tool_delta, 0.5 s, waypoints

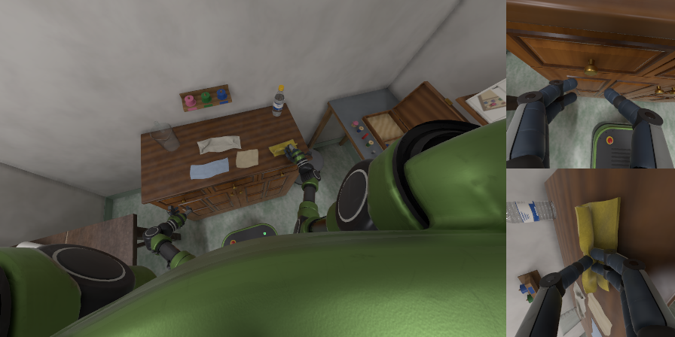R 202 863 520, -33 55 76, 22 83 -51, 0, tips 0 -5 146, 12 8 146, -12 7 146. L -399 960 187, -18 76 62, 96 0 27, 39, tips 0 29 145, 12 -27 146, -12 -28 146. Base. Camera 1052, 0 91 42, 100 0 0

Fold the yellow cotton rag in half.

R502513497507501500500t500527482i500479490m500480490 L500500501500500500501t500500500i500500500m500500500
